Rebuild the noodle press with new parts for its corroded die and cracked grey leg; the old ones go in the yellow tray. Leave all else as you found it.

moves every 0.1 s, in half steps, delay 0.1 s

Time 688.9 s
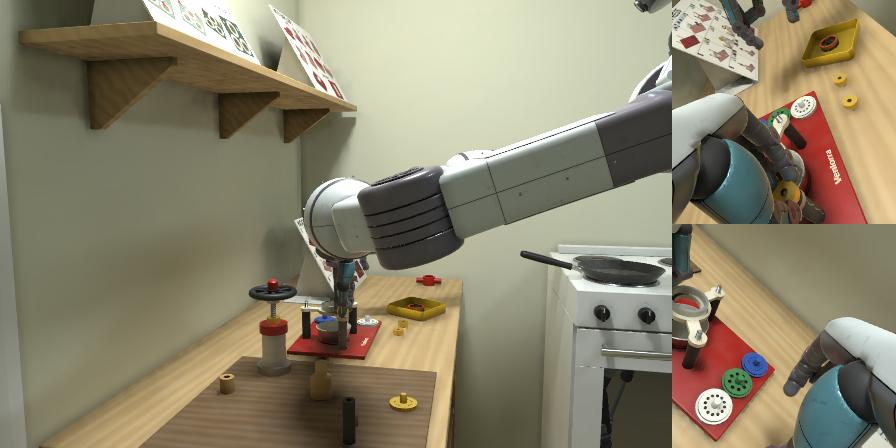C507 R530575627500600500400500500038t522518653i521598655m508554593e668506646 L503587562500600499507499400017t521461653i534424655m509423654e524521425

L500502500501434502500
L500502500501430502500
L498502501501422502500
L498502501499414503500e513536538
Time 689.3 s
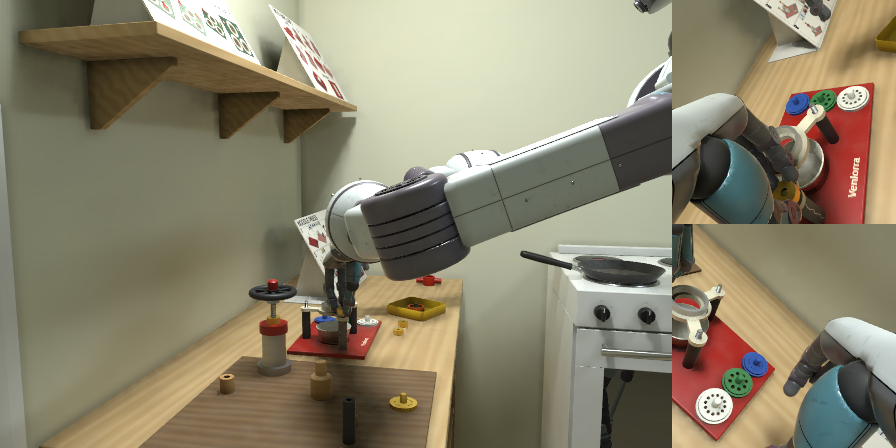C507 R530574627500600500400500500038t522518653i521598655m508554593e668506646 L503587562501600500548499412017t521461653i534424655m509423654e525524424

L498500501499412503500e514534554
L498502501497412504500e515532569
L497502499496410502500e519530580
L497502499496410502500e521530590
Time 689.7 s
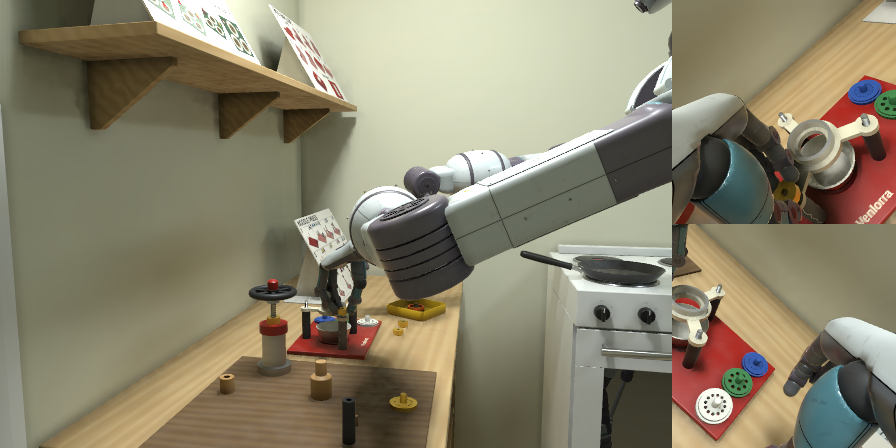C507 R530574627500600500400500500038t522518653i521598655m508554593e668506646 L504587562500600501594500465017t521461653i534424655m509424653e529534438

L497502499496410502500e526528595
L497502499496410502500e530526599
L498502501496412500500e526506599
L498504501496418500500e511474591
